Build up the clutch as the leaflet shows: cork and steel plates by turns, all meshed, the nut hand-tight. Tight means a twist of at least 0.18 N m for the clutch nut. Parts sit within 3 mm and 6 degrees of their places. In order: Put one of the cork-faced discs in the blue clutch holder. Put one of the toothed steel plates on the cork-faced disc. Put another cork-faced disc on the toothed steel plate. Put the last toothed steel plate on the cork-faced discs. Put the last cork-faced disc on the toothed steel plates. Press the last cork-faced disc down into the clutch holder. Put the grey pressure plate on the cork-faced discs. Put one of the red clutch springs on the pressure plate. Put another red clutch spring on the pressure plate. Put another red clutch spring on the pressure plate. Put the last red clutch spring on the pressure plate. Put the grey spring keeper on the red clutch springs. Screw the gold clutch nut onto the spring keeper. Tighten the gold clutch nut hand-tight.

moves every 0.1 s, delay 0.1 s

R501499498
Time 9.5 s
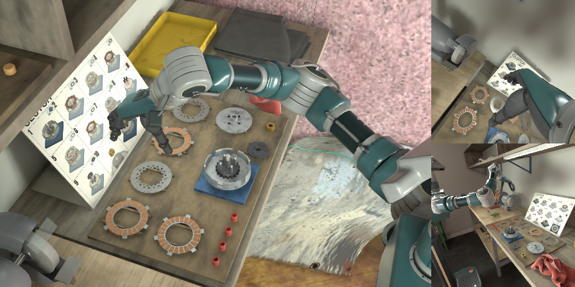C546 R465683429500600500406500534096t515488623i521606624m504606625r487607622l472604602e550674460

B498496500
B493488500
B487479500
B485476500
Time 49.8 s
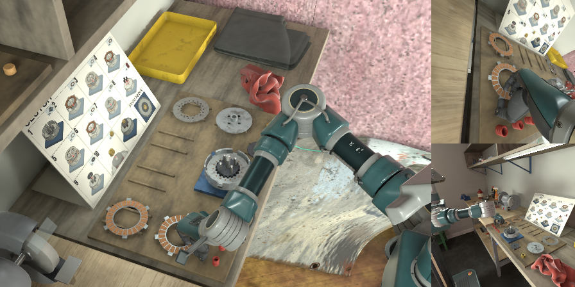C546 R488764417500600500435500576011t518527607i518563607m507544568r490540561l479540555e552693462

R501479499t499503498m500501498r500501498l500501498
R501484499t499501498m500501498
Rm500501500
Ri500496498r499501500
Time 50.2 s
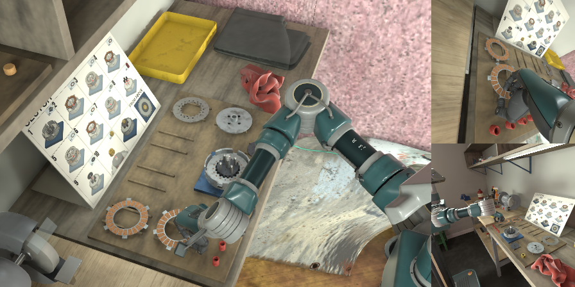C546 R488757417500600500435500576011t517528607i518564608m507544565r490541558l479541553e553689462

Rt500501499m500500501l500500501
R501500498
R503498502502503500500
R507496511504508501500
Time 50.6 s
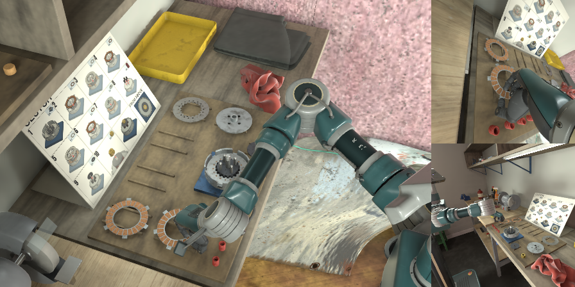C546 R488757417500600500435500576011t517528606i518564608m507545565r490542558l478541553e553689462

R510494518507513503500
R512493522509516503500
R511492523509516503500
R511492523509516503500t500502499i501495498l500500499e500491498
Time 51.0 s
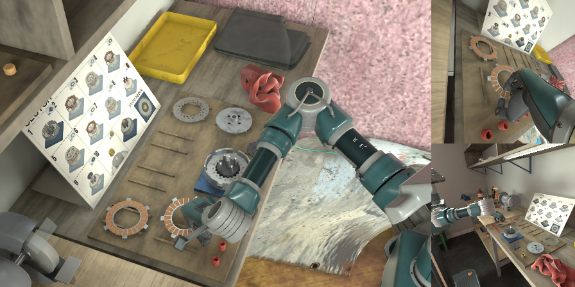C546 R491755424498600508448492585011t517528606i518564608m507545565r490542558l478541553e553688463

R512493524509516503500t500501499i501496498m500500499r500501499e499485495
R512493523510517502500e498481494
R512493523510517502500m500499500l501500500e498483494
R511492523510516502500t499502499e498483493
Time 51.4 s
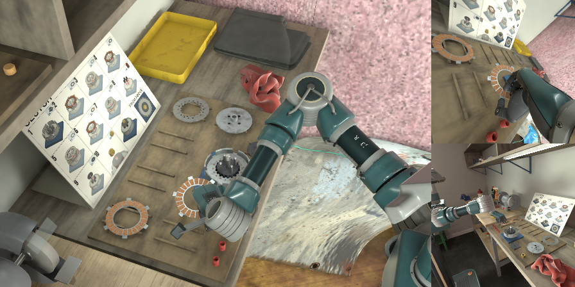C546 R495752434497598521468479593012t517528606i518564608m507545565r490542558l478541552e554683461

R511492523509516503500i501495498e498483492
R511493524509516503500i500496498m500501499e498486493
R512493524509517503500t500501499m500501500e498491495
R512493523509517502500r500500501e497491494
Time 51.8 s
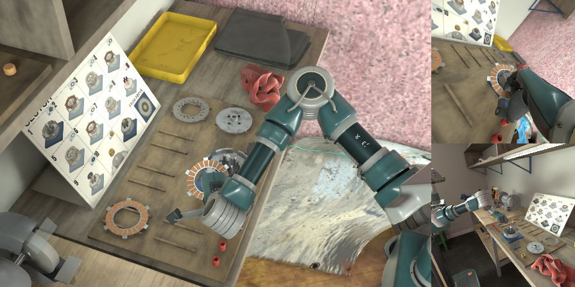C546 R500749445499594533491467594011t517528607i518564608m507544565r490543557l479541552e553677459

R511492523510517503500e498492495
R511492523510516503500i501497499e498497497
R510496521509515502500e498502499
R508501516507513502500m500499501e495503497
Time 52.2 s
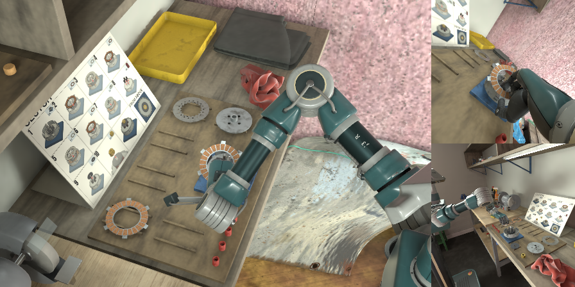C546 R504746455504589544514455588012t517528607i518564608m507545565r490542558l479541553e552674457

R505504509505509501500e493501494
R502502503503504501500l500500501
hold
hold
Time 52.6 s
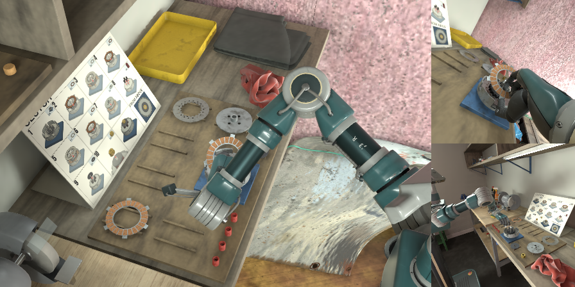C546 R506747460509586550526450582011t517528607i518564608m507544566r490542558l478541553e551674455

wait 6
R501500499
hold
hold
hold
R501506499501500502500
R501512500502500503500
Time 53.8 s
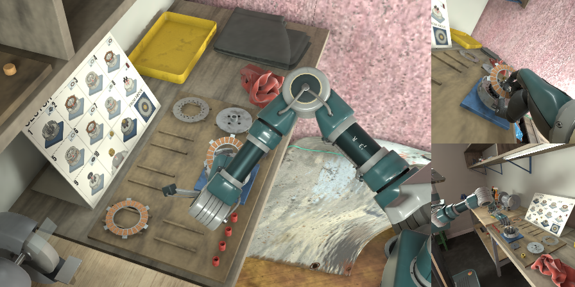C546 R506747461509586550526450582011t517528607i518564608m507544566r490543559l478541553e551674456

R501515500502500503500
R500512499
hold
R501502499
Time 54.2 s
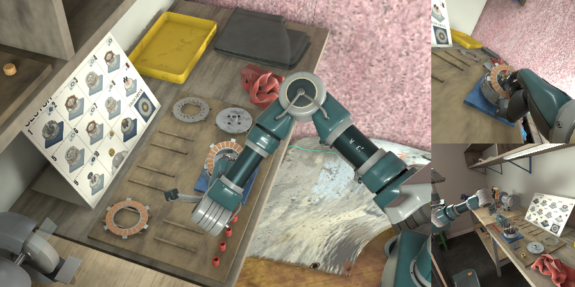C546 R506753461506585552528449581011t517528607i518564608m507544566r490543559l478541553e549677456

hold
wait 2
Ri500498499
Rt500500501i500499500
R500500499t500499500i500501500
